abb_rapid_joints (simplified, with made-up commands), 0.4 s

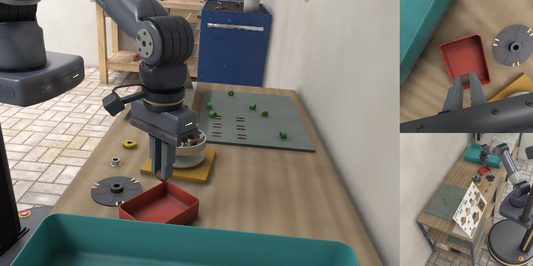R joints 29 66 48 0 66 85, 602 -294 109, 0 0 -100, -91 41 0, 14. Torso joints 587. Base. Camera 796 -797 445, -22 87 -44, 96 28 7
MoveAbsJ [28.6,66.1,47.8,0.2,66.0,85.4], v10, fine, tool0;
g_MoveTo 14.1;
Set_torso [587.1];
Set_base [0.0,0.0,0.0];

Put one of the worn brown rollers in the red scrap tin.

MoveAbsJ [30.7,70.6,42.6,0.2,66.8,83.8], v100, fine, tool0;
g_MoveTo 0.5;
